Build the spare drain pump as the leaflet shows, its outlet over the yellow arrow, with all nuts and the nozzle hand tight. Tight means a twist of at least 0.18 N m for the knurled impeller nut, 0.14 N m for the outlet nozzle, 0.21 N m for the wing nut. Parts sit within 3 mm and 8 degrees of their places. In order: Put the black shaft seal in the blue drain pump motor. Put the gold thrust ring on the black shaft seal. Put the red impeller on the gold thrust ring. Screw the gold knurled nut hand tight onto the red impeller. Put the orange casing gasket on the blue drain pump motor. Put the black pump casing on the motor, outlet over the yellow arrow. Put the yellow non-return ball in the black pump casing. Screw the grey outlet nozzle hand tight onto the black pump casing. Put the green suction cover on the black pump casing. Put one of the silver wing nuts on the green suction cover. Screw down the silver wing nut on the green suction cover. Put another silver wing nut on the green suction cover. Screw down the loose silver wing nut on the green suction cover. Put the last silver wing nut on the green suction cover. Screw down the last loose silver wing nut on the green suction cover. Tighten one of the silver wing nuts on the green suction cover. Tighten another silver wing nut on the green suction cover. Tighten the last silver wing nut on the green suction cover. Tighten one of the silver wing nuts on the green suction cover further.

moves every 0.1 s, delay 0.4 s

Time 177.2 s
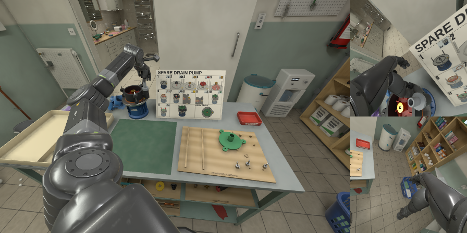C541 R624529229500600500572500569096t515488623i521606624m504606625r487607622l472604602e588506139 L456591431498600500497500400071t502490624i523404625m506404626r490460566l478460560e425562338 E545540

L493501489t513528496
L494501491t507530495
Lt503532494
Lt498531493
Lt494529493
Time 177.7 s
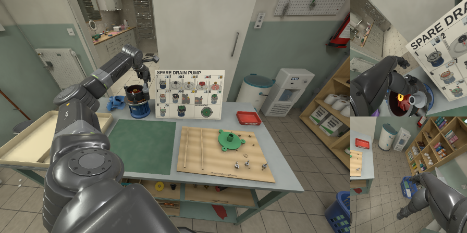C541 R624529229500600500572500569096t515488623i521606624m504606625r487607622l472604602e587506139 L456590426498600500497500400068t524487626i523404625m506404626r490460566l478460560e418560334 E545540

L499500495t492527493
Lt487525493
hold
Lt485519493
Lt482509497i500503500m500502500
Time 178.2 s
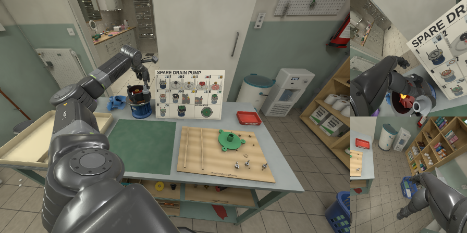C541 R624529229500600500572500569096t515488623i521606624m504606625r487607622l472604602e586506139 L455591425499600500499500400083t533502624i523404625m506404626r490460566l478460560e416559333 E545540

L497499491t485494500i500508500m500507500
L496499486t486487501i500512500m500511500
L495500483t490489500i500512500m500512500
L498500484t497491500i500510500m500512500
L501499486t500498500i500505500m500505500
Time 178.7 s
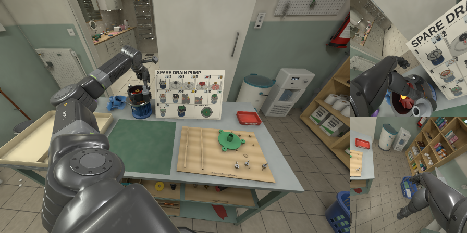C541 R623529229500600500572500569096t515488623i521606624m504606625r487607622l472604602e586505139 L455591425499600500499500400085t528505624i523406625m506405626r490460566l478460560e416559333 E545540

L502499488500498500500t501498500i500503500m500504500
L503499491500482500500t501502500m500502499
L503500495499463500500t502498500i500505500m500505499r500500499l501500499
L505500497500452500500t503506501i500501500m500501500r500500501l501501500
L507499499500449500500t507509501
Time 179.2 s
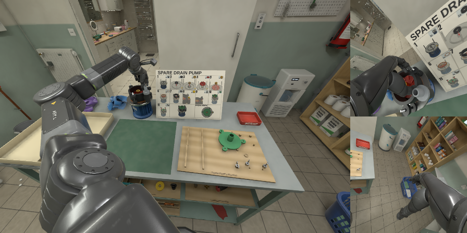C541 R624529229500600500572500569096t515488623i521606624m504606625r487607622l472604602e587505139 L454591418498600500499500400045t514481624i523421625m506421626r490460566l478460560e410555328 E545540

L509500500500448500500t508510501r500500501
L510501501500451501500t510510501m500499500
L509500498500468502500t507511501
L503498498500486502500t501504501
Lt498498500
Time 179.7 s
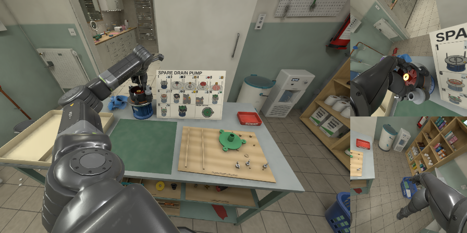C541 R624529229500600500572500569096t515488623i521606624m504606625r487607622l472604602e588506140 L453591417501600499565499424040t511478624i523423625m506423625r490460566l479461560e421562336 E545540

Lt496496500
hold
hold
hold
hold
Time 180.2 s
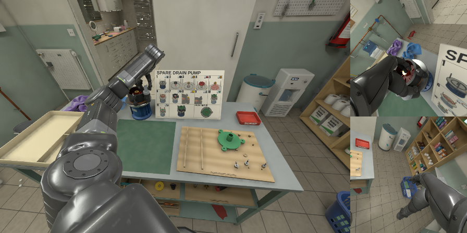C541 R623529229500600500572500569096t515488623i521606624m504606625r487607622l472604602e586505140 L454591417500600499589499454049t517487625i523423625m506422625r490460566l479461560e434566342 E545540

hold
hold
hold
hold
L500499499
hold
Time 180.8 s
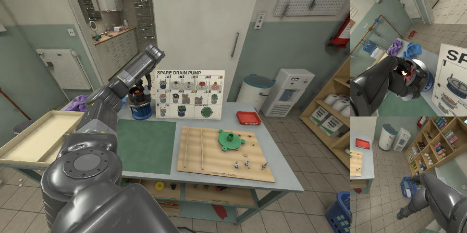C541 R623529229500600500572500569096t515488623i521606624m504606625r487607622l472604602e586505140 L454591417500600499589499454047t515485625i523423625m506422625r490460566l479461560e435566342 E545540

hold
L500498500
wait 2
L507499485t500495500i500505500m500505500e490496497
L515499472t500489500i500510500m500511500e480487493
L515499469t500488500i500512500m500512500e479479493
L508499478t496497499i500503500m500503499r500500499e487487495
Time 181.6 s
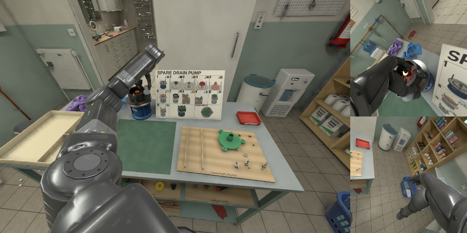C541 R623529229500600500572500569096t515488623i521606624m504606625r487607622l472604602e587505140 L454591417500600498589499454047t515485625i523423625m506422625r490460566l479461560e434566342 E545540

Lt496489497i500504499m500504498r500500498l500499498e495496498
Lt499478493i499508497m499512495r500500497l500500497
L500499498499503500500t501474491i498514496m499515495r500500497
L499499498500515500500r500500497l501500497
L498499498500527500500t501473491i498515496m500516494r500500497
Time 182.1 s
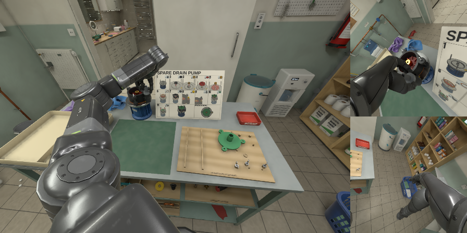C541 R623529229500600500572500569096t515488623i521606624m504606625r487607622l472604602e586505139 L459591406500600499589500454030t518475625i524431626m507429626r490460566l479461560e427560340 E545540

L498498498500533500500t499474491m500516494r500500497l501499498
L498498498500535500500t496473491m500514495r500500497l500500498
L499498499500535500500t492474491m500513495l500500498
L499498499500533500500t490476492i498513496m500511496r500499497l500500498
L499498499500524500500t488478493m501510496l500499498
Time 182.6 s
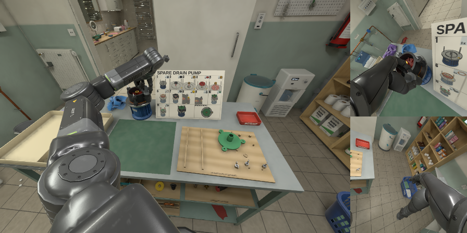C541 R623529229500600500572500569096t515488623i521606624m504606625r487607622l472604602e586505139 L459592406499600499573500432025t524472624i524433625m506432625r491460561l479461555e422559337 E545540

L501499499500499500500t487480494i499512497m501509497
Lt485481494r499499499l500499499
Lm500511496l500499499
hold
Lr500499499l500499499
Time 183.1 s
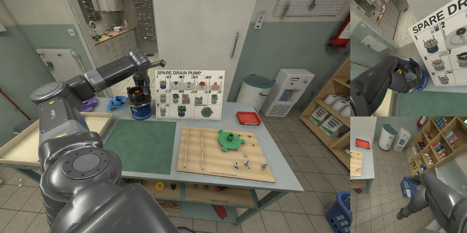C541 R623529229500600500572500569096t515488623i521606624m504606625r487607622l472604602e587505139 L459591406499600499532499405023t528471624i523433625m505433625r491459557l479460552e409554328 E545540

L500499499500500500500t488482494i498510497
Lr500498499
hold
hold
hold
Lt494491498i500505499m501506498
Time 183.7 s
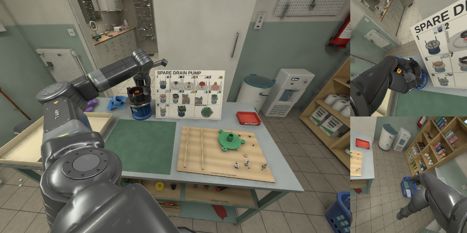C541 R623529229500600500572500569096t515488623i521606624m504606625r487607622l472604602e586505139 L460592406499600498540499408024t523471624i524433625m506431625r490458556l478458551e411555330 E545540

Lt501500500i500500501m500501500
Lt500501500i500499500m500499500
Lt499501500i500499500m500499500
L500499499t498502500i500498499m500498500
Lt498503500i500498500m500498500
Lt494511500i500491499m500492499r500502504l500501503
Lt492512500i500491500
Lt493508500i500494500m501496500r500502507l501502506
Li500499500l500501503
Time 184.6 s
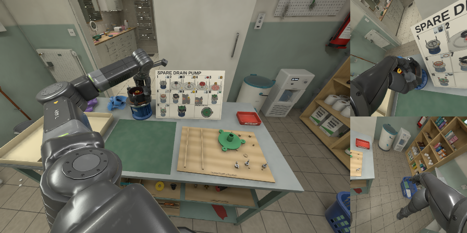C541 R623529229500600500572500569096t515488623i521606624m504606625r487607622l472604602e587505140 L459592406499600499540499408029t525473624i524430626m506429626r490457556l478458551e411555330 E545540

L501490500t498500500
L500474499t499499500r500500502l500500502
L505461496500501500500r500500502
L516456492500504501500r500500502
L530467486500508501500r500500502l500500502
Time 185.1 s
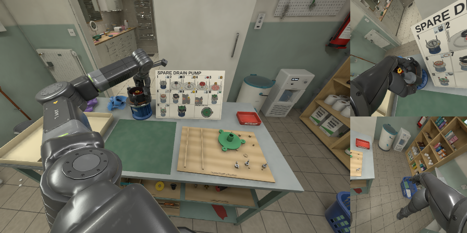C541 R623529229500600500572500569096t515488623i521606624m504606625r487607622l472604602e587505140 L459592406499600499540499408048t516485624i524422625m506422626r490459562l478460556e411555330 E545540

L542489481500513500500
L549507478500516500500
L550516476500516500500l501501501
L550520476500515500500
L547521477500514500500
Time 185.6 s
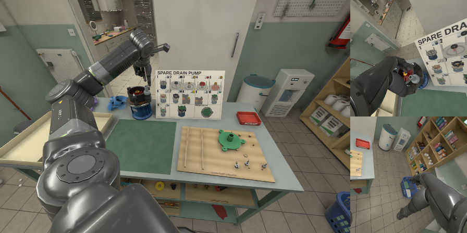C541 R623529229500600500572500569096t515488623i521606624m504606625r487607622l472604602e587505140 L465574403499600499534499406047t515484624i524422625m507422626r490459565l478460558e416556334 E545540

L547521478499515500500e515508508
L547521479499515500500e518507509
L547520479500515499500
L546519479500514499500
L547519478500514500500
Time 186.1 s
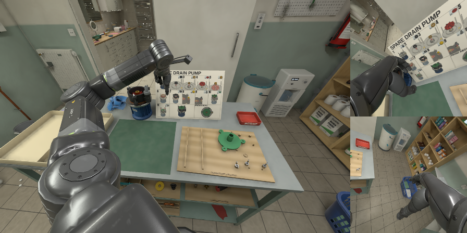C541 R623529229500600500572500569096t515488623i521606624m504606625r487607622l472604602e587505140 L491582390498600500506500400047t515484624i524422625m507422626r490460566l479461560e423560338 E545540

L547520478500515500500
L547521478500515499500
L546521477500514499500
L547521477500514500500
L547521478500514500500e533511504
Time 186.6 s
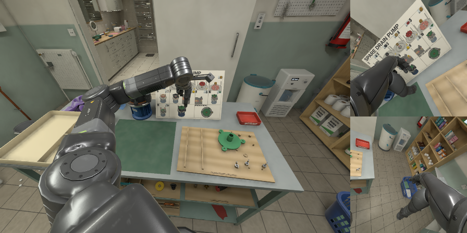C541 R623529229500600500572500569096t515488623i521606624m504606625r487607622l472604602e586505140 L516593378498600500479499402047t515484624i524422625m507422626r490460566l479461560e435565343 E545540

L547521478500515499500
L546522478500515499500
L545522478500514500500
L545520478500514500500
L539516481500513499500
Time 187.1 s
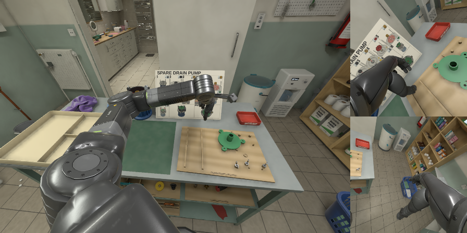C541 R623529229500600500572500569096t515488623i521606624m504606625r487607622l472604602e586505140 L541605366498600500454499411047t515484624i524422625m507422626r490460566l479461560e452573345 E545540

L530513485500510499500
L517508490500506499500
L506503496
hold
hold
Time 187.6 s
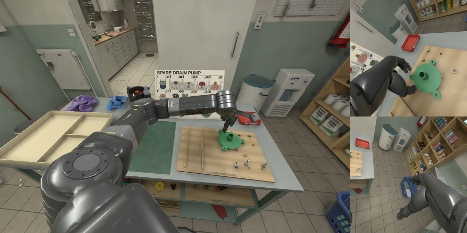C541 R623529229500600500572500569096t515488623i521606624m504606625r487607622l472604602e586505140 L564616354498600500432499427047t515484624i524422625m507422626r490460566l479461560e469579344 E545540

hold
hold
hold
hold
hold
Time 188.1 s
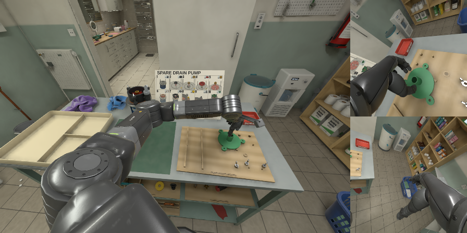C541 R623529229500600500572500569096t515488623i521606624m504606625r487607622l472604602e586505140 L569618351499600500428499430047t515484624i524422625m507422626r490460566l479461560e473581343 E545540

hold
L498499501
hold
L499499500
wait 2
L499509500
L499518500501500500500e498505498
L498521500e498505498
L498517501
L498512500
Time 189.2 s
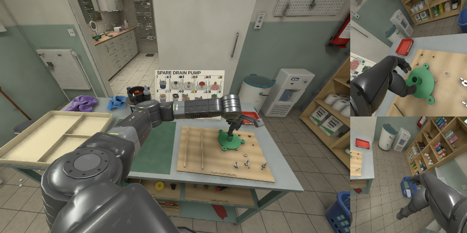C541 R623529229500600500572500569096t515488623i521606624m504606625r487607622l472604602e586505140 L569618352499600500428499430047t515484624i524422625m507422626r490460566l479461560e473581343 E545540

L499508500
hold
hold
L499499499
hold
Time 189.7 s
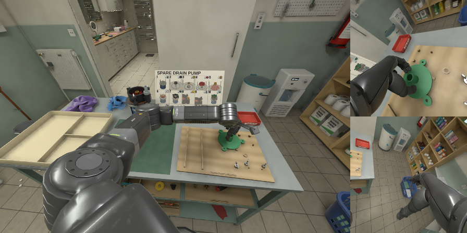C541 R623530229500600500572500569096t515488623i521606624m504606625r487607622l472604602e586505140 L569628352499600501428500430047t515484624i524422625m507422626r490460566l479461560e472584342 E545540

hold
hold
Lt500495500i500505500m500506499
L500499501t500489500i500511500m500512499
Lt500488500i500511500m500512500
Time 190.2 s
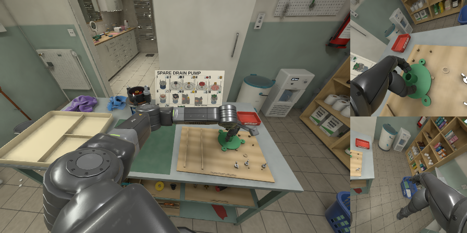C541 R623529229500600500572500569096t515488623i521606624m504606625r487607622l472604602e586505140 L569629351499600501428500430047t515484624i524422625m507422626r490460566l479461560e471585342 E545540

L501499500t500489500i500511500m500512500
Lt500490500i500509500m500505500
Lt500503500i500504500m499500500
Lt500494498i499501499m499503498l500500499
L499500500t501483494i499506497m499509496r500500497l500500498
Lt502478493i499507497m500510496l501500497
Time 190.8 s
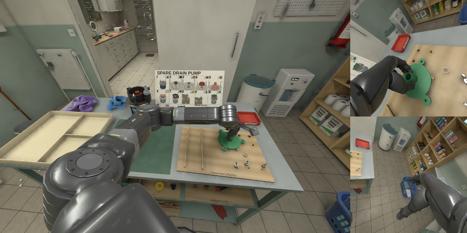C541 R623529229500600500572500569096t515488623i521606624m504606625r487607622l472604602e586505140 L569629352499600501428500430022t515473625i524435625m507436626r490460566l479461560e472585342 E545540

Lt502480494i499508498r500500497
Lm500510497r500500497l501499497
Lr500500497
Li498508497m500510496r500500497l500500498
Lr500500497l500500498
hold
